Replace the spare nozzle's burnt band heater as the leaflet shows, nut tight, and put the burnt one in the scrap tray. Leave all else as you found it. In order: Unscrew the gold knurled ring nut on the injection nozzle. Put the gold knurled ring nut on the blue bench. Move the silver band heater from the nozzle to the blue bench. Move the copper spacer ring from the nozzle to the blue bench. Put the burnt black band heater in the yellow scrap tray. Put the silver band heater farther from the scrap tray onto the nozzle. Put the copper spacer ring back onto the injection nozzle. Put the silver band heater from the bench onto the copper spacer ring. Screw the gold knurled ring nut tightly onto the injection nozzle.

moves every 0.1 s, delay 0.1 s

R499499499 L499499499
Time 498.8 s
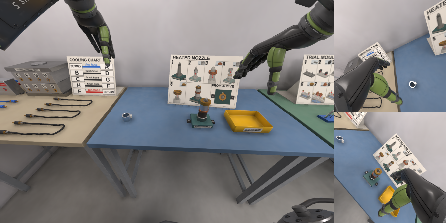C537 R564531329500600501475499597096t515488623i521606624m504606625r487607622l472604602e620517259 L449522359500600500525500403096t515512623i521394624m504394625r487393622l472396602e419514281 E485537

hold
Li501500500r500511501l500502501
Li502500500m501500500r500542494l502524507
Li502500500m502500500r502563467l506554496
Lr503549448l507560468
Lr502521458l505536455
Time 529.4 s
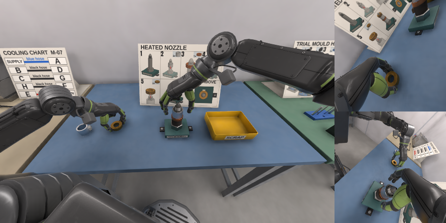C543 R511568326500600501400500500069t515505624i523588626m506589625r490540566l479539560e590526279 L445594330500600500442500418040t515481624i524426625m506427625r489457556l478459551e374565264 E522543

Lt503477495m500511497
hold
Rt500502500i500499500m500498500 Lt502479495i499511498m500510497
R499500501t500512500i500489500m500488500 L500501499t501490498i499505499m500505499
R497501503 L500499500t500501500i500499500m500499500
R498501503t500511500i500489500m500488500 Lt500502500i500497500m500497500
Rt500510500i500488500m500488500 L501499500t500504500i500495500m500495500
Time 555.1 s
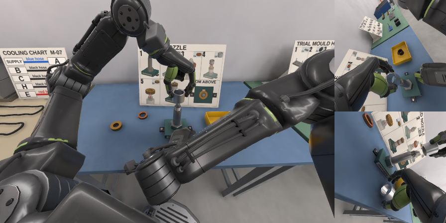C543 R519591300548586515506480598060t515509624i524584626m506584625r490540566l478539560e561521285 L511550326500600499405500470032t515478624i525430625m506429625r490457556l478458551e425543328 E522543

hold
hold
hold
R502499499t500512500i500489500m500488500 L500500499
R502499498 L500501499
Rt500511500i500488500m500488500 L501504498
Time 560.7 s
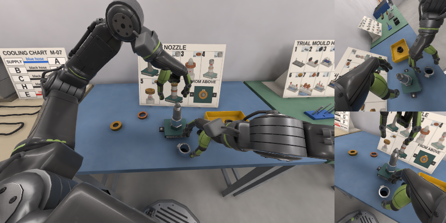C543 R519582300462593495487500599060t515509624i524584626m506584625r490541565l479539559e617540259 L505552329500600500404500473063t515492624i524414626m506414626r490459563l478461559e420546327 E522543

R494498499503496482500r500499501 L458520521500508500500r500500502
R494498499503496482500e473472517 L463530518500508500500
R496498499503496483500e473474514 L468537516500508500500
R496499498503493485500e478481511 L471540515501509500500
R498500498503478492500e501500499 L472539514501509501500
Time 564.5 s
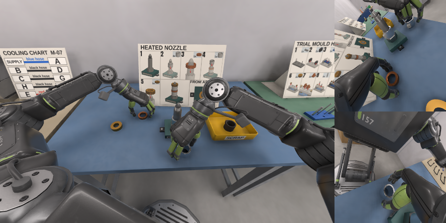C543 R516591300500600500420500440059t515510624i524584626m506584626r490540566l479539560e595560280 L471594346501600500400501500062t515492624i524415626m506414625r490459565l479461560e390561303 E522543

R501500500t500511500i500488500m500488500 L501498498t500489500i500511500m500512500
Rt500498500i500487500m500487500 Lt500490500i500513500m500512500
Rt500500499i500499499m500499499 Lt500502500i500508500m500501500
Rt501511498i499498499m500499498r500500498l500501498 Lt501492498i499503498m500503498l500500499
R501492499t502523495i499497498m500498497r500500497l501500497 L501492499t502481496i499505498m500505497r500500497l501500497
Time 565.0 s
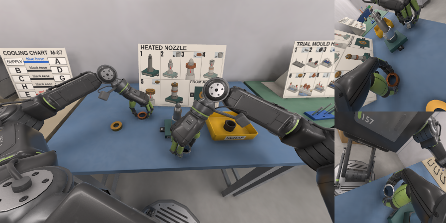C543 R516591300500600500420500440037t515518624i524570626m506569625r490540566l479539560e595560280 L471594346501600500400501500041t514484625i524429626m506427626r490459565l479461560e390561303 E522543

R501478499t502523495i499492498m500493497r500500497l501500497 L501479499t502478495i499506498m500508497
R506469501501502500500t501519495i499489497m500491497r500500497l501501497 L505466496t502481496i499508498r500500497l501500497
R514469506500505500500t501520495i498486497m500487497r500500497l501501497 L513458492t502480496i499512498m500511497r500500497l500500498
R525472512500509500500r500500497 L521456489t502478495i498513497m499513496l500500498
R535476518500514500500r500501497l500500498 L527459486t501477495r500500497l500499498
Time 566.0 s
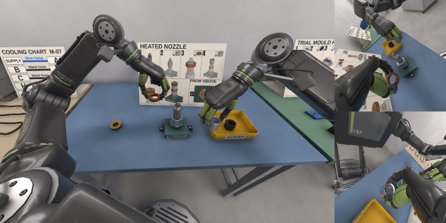C543 R542567314500600500404500473033t515522624i524570625m506570625r490541558l479540552e607548271 L491558335500600500400500500038t515481624i523428625m506428625r491459557l479459552e407554319 E522543

R542481522500517500500 L541485478
R537483519500515499500 L538491480
R527487513501511499500 L529495484
R515491507501506499500 L517498489
R506495502
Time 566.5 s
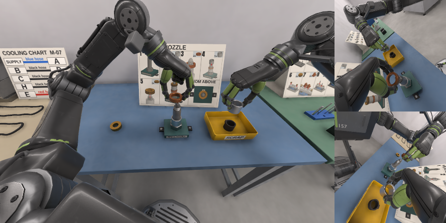C543 R561559324500600500400500499033t515522624i524570625m505570625r490542556l478541551e610543267 L509553326500600500400500500038t515481624i523428625m506428625r490458556l478458551e423547328 E522543

R500498500
R499499499500500500500
R499499499
L501504499
L502513499
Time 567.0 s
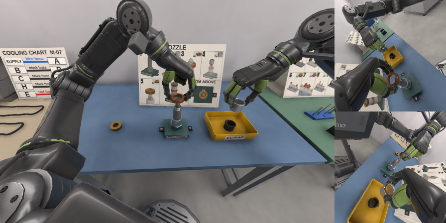C543 R562559325500600500400500500033t515522624i524570625m505570625r490542556l478541551e611542267 L510553325500600500400500500038t515481624i523428625m506428625r490458556l478458551e424547328 E522543

L501520499
L500522498
L500521499
L499518499
L500519499
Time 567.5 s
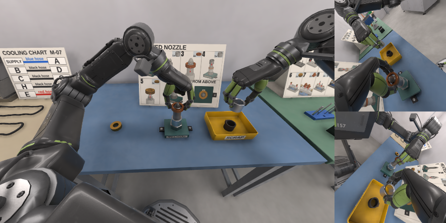C543 R562559325500600500400500500032t515522624i524570625m505570625r490542556l478541551e611542267 L510564325500600500400500500038t515481624i523428625m506428625r490458556l478458551e422553327 E522543

L500523498
L500521499t501476494r500499500
L500515499
L500508499
hold
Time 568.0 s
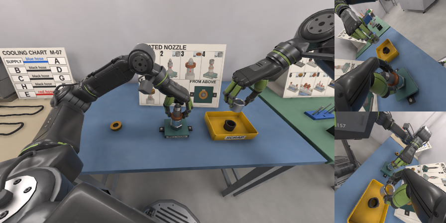C543 R562559325500600500400500500032t515522624i524570625m505570625r490542556l478541551e611542267 L510574325500600500400500500038t515481624i523428625m506428625r490457556l478458551e419559326 E522543

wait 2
Lt500488498i500506499m500506499
R498498499 L500499499t499500500i500501500m500501500
R496498499 Lt500502500i500498500m500498500
R495497499500501500500 L500497499t500503500i500496500m500496500
R493497499 L500486499t501509500i500489500m500489500r500501502l500501501
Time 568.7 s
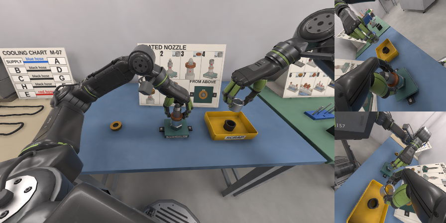C543 R561558325500600500400500500032t515522624i524570625m505570625r490542556l478541551e610542267 L510574325500600500400500500042t514484624i524426625m506426626r490457556l478458551e419559326 E522543

R491497499 L500474499t501511500i500488500m500488500r500503503l500502505e504485503
R490496499501501500500 L500465499t501507500i500492500r500502506l500501504
R488496499 L500460498t500502500m500497500r500501504l501502504
R482494499500502500500 L498463498500499500500l501501504
R476493499500502500500 L494469499500498500500t500499500r500500502l501501504
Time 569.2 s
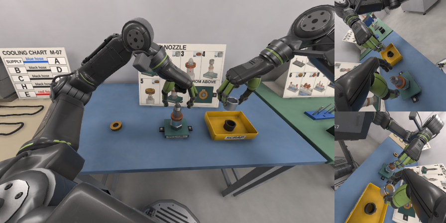C543 R555557325500600500400500502032t515522624i524570625m505570625r490542556l478541551e609541268 L510558325500600500400500500064t515493624i524414626m506414626r490460562l478461556e422551328 E522543

R470492500500502500500e489490508 L484481501500494500500r500500502
R467491500500503500500 L473493501500490500500m501500500r500500502
R464491500500503500500 L462501501500486500500r500500502
R462491500500503500500 L456506501500484500500r500500502
R459491500500504500500 L455512501500483500500
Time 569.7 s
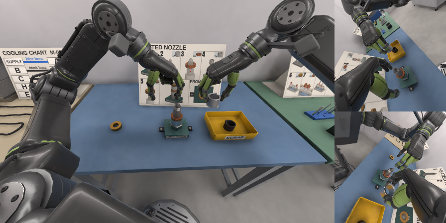C543 R538553326500600500400500507032t515522624i524570625m505570625r490542556l478541551e603537273 L497553326501600500402500483063t515492624i524414626m507414626r490460565l479461559e414548323 E522543

R457492500501504500500 L457517501500482500500r500500501
R456494500501504501500i497487497m501490496r499501500l500501500e477489512 L459521501500482501500
R457495500500504501500e476489511 L460523501500483501500
R466496499500503500500 L460524501500483501500
R476498499501502500500 L460524501500482500500
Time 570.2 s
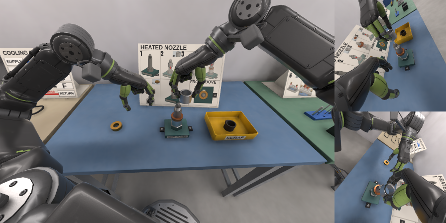C543 R514550327500600499401500514033t515522624i523570625m506570625r490543556l478542551e591532280 L474564328500600500413500451063t515492624i524414626m507414626r490460566l479461559e390552303 E522543

R489498499 L461524500500482500500
L461524500500483501500
R501499499 L462524501500483501500e483490445
L464524501501483500500e489493449
R500499499 L471520501501487500500e494494461
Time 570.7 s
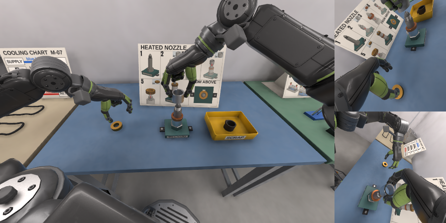C543 R510550327500600500401500515033t515522624i523570625m506570625r490543556l478542551e587531282 L452578329500600500434500425063t515492624i524414626m507414626r490460566l479461559e375548273 E522543

L481514500500491500500e497493474
L491507500e499496488
hold
L501499500
hold
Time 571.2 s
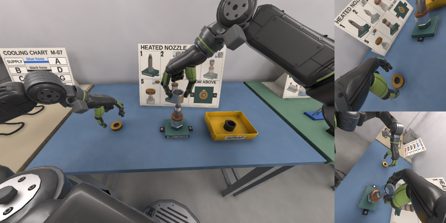C543 R510550327500600500401500515033t515522624i523570625m506570625r490543556l478542551e587531282 L445584330501600500442500418063t515492624i524414626m507414626r490460566l479461559e373546261 E522543

hold
hold
hold
R502499499 L502499499
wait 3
R500510498 L500511499
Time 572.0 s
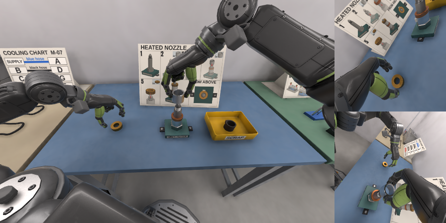C543 R510550327500600500401500515033t515522624i523570625m506570625r490543556l478542551e587531282 L445584329501600500442500418063t515492624i524414626m507414626r490460566l479461559e373546261 E522543

R500522498 L500523499
R501526499 L500524499
R502523500 L501517499
R501522500e504509500 L501508499
R501522499
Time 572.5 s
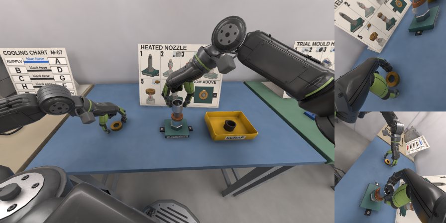C543 R510561327500600500401500515033t515522624i523570625m506569625r490543556l478542551e590537282 L445594329501600500442500418063t515492624i524414626m507414626r490460566l479461559e373544260 E522543

R499519498
R499513499
R499506498i499489497m500492498
hold
Lm499500500
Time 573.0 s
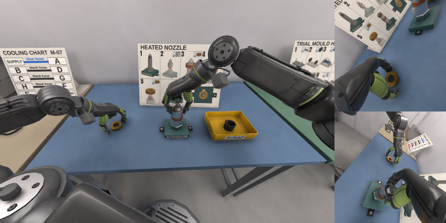C543 R510568327500600501401500516033t515521624i524569625m506569625r490543556l478542551e591541282 L445594329501600500442500418063t515492624i524414626m507414625r490460566l479461559e373544260 E522543

R499501498499500500500
hold
hold
R499501498500500500500 L500500499
L499500499
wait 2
Lm501500500
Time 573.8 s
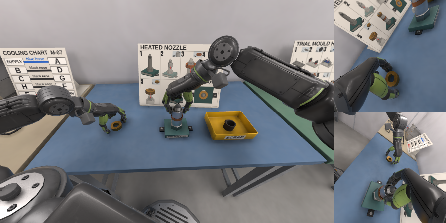C543 R510568327500600500401500516033t514521624i524569625m506569625r490543556l478542551e591541282 L445594329501600500442501418063t515492624i524414626m506414625r490460566l479461559e373544259 E522543

hold
Rt502512498i499495499m500496499 Lt500488500i500512500m500512500
R499500498t500501500i500500501m500499500 L501499500
Rt500498500i500502500m500502500 Lt500489500i500512500m500512500
R500500499t500497500i500504500m500505500 Lt500490500i500503500m500512500
R501492499t501492500i500512500m500512500r500499502l500499501 L501499499t500498499i499502499m500501499
R501478499t501487499i500515500m500515500r500498504l500500503 Lt501490498i499506498m500504498r500500498l500499498
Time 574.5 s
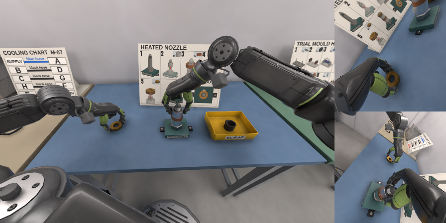C543 R510569327500600500401500516039t514517624i524571625m506571625r490543556l478542551e591541282 L445594330501600500442500418042t515483625i524425626m506426626r490460566l479461559e373544260 E522543

R501467499t501491500r500499503l500499504 L501493499t502481496i499511498m500508497r500500497l501500497
R502462499t500497500m500505500r500499506 L501480499500499500500t502478495i499511498m500510497r500500497l501500497
R509468498l501498504e498482496 L506470499t502477495i499513498m499511497r500500497l501499497
R521480497500499500500r500499505e508490493 L514465499500499500500r500500497l501500497
R535490497500498500500r500500502l501499503e517498490 L525466499500499500500r500500497l500500498
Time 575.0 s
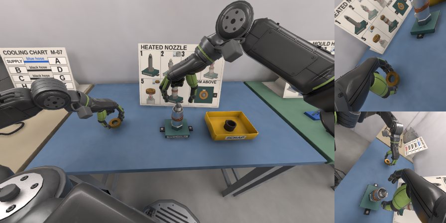C543 R511554326500600500401500516063t515507624i524585625m506585625r490540563l478540556e590533281 L446587329501600500443500418040t515481624i524426625m506427625r490460562l479461556e374545261 E522543

R547494496500497500500r500500502 L535470498500498501500r500500497l500500498
R553495495500497500500 L541473497500497501500
R554495495500497500500l500500501 L543473498500497500500
R553495495500497500500e523504483 L543473498500497500500r500499498l500499499
R554496495499497500500e521502482 L543473497500497500500e547502569
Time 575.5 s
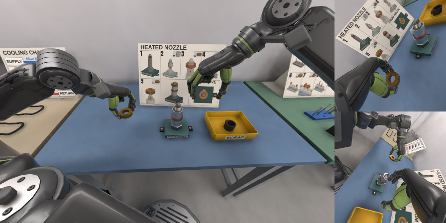C543 R535550324500600501401500511063t515507624i524586625m506585625r490540566l478539559e602535273 L463571328500600500446500416040t515482624i524427625m506427625r490460558l479461553e381551290 E522543

R554495494499497500500 L543474496500497500500
R554495493500497499500 L543473496500497500500r499499499l500499499e551482548
R553494493500497499500 L543475496500497500500e547470534
R553495494500497500500 L544479496500497500500e542463523
R553495494500497500500 L546484496500497500500t501477494r500498499e538460515
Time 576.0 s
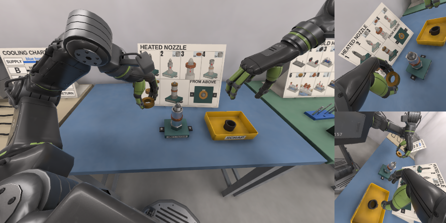C543 R564548321500600500400500506063t515507624i524586625m506585625r490540566l478539560e612536264 L486558327500600500452500413040t515482624i524427625m506427625r490459556l478459551e407544319 E522543

R553495494500497499500 L547489496501497500500e541464512
R546495495500497499500 L541493497501497499500
R535496496e501491495 L531497497
R520497498e500490496 L517498498
R507497498e500494498 L505498499
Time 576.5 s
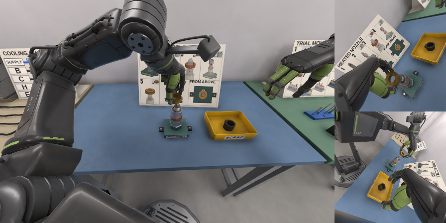C543 R590546319500600500400500501063t515507624i524586625m506585625r490540566l478539560e614535259 L508553326500600500456500410039t514481624i524426625m506427625r490457556l478459551e427529326 E522543

hold
L499499499500500500500
R499500500500500500500
hold
L499503499
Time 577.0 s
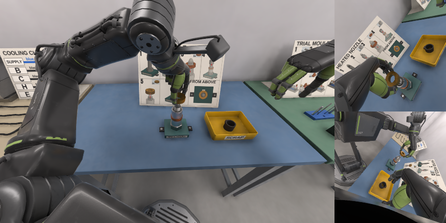C543 R592546319500600500400500501063t515507624i524586625m506585625r490540566l478539560e615533259 L510553326500600500456500410039t514481624i524426625m506427625r490457556l478459551e430529326 E522543

L499511499
L499517500
L499516500
L499513499
L500509499
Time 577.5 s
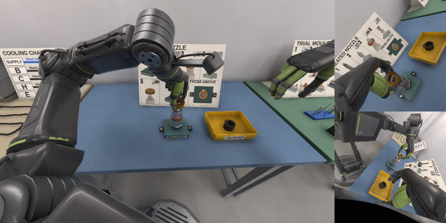C543 R592546319500600500400500501063t515507624i524586625m506585625r490540566l478539560e615533259 L510559326500600500456500410039t514481624i524426625m506427625r490457556l478459551e429532327 E522543

L500505499500504500500
L499502499500511500500
L499500499500520500500t503477495i498513497m501511497
L500500499500529500500
L500500498500538500500
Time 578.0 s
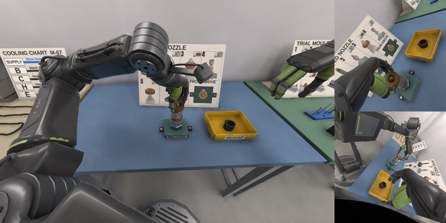C543 R592546319500600500400500501063t515507624i524586625m506585625r490540566l478539560e615533259 L510562326500600500442500418039t514481624i524426625m506427625r490457556l478459551e425537327 E522543

L500500498500546500500e480520495
L500500498500539500500
L500500498500520500500
L500500498499506500500
hold
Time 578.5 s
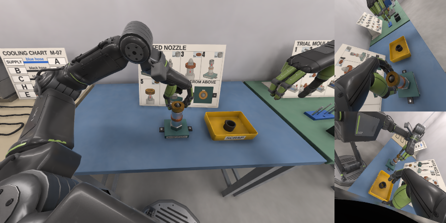C543 R592546319500600500400500501063t515507624i524586625m506585625r490540566l478539560e615533258 L510562326500600500405500468039t515482624i524427625m506427625r490457556l478459551e418545325 E522543

L499500498500500500500
hold
L501500499t501488498i499507499m500505499
L503501499t500501500i500501500m500501500
L506501501500496500500t500502500i500498500m500498500
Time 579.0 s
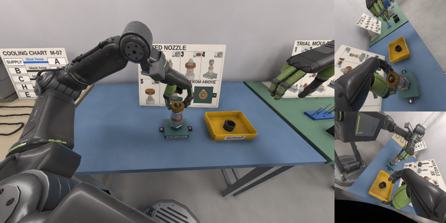C543 R592546319500600500400500501063t515507624i524586625m506585625r490540566l478539560e615533258 L511562326501600500405501469040t515483624i524427625m506428625r490457556l478459551e418545325 E522543

L511501504500488500500t500503500i500495500m500495500
L510501511500483500500t501506500i500489500m500489500r500501502l500501502
L505501520500481500500r500503503l501503503
L504501525500481500500t502496500i500495500r500501505l501501505
L509500524501481500500t501491500m500498500r500501503l500501503
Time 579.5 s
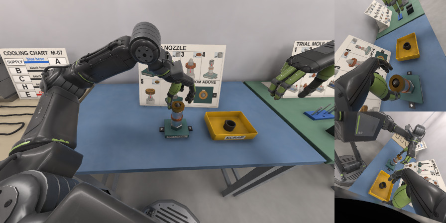C543 R592546319500600500400500501063t515507624i524586625m506585625r490540566l478539560e615533259 L513563332500600499415500447067t514499624i524417625m506417625r490459558l479461554e422543327 E522543

L516500516501481499500t503489500r500500502l500500502
L520499505501480499500t506489501r500500502l500500502e523489506
L517498493501480500500t509491501r500500502e524486505
L511499484501480500500t511496501r500500502l501500502e522485503
L501499480501480500500t511503501r500500502
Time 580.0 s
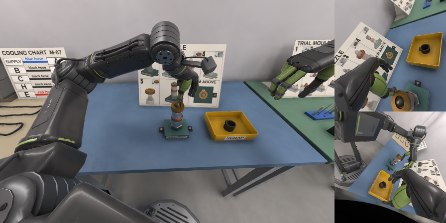C543 R592546319500600500400500501063t515507624i524586625m506585625r490540566l478539560e615533258 L520563337500600500438500422049t512480624i524416625m506416625r490459563l478461557e431539329 E522543

L490499479500481500500t507509501r500500502l500500502
L480500484500481500500t502512501r500500502
L473500492500481500500t497514500l500500501e492492496
L471500501500481500500t495512500r500501501e486488493
L471499511500481500500t493508500e483484490
